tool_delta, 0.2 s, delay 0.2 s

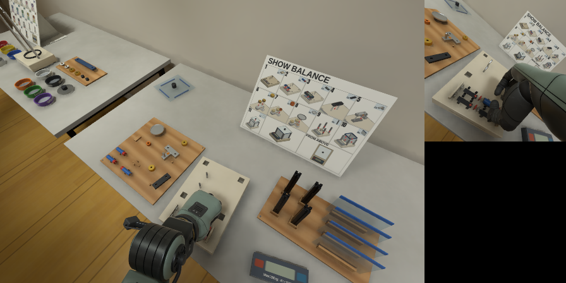R -52 590 174, -1 100 0, 51 0 86, 4, tips 22 39 129, 24 73 130, 8 52 86, -13 48 77. Base. Camera 661, -2 79 61, 100 3 0

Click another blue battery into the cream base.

R559512488500500502506t500496500i499504501m500501504r500500503 B500500500
